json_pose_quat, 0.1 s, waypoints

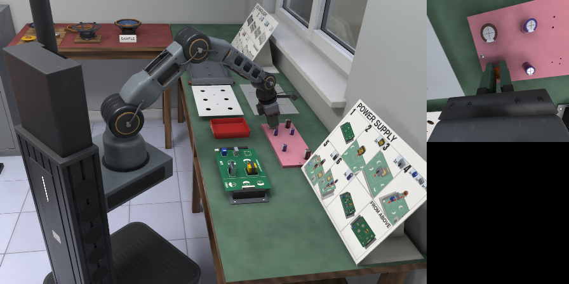R 611 -219 39, 25 -20 -95, -63 -78 0, 11. Base. Camera -571 -924 790, 64 55 -53, 67 -74 5
{"arm": {"position": [0.611, -0.219, 0.039], "rotation": [0.055, 0.930, -0.329, 0.156], "gripper": 0.011}, "base": [0.000, 0.000, 0.000]}

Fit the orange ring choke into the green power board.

{"arm": {"position": [0.611, -0.219, 0.047], "rotation": [0.055, 0.929, -0.331, 0.155], "gripper": 0.000}, "base": [0.000, 0.000, 0.001]}
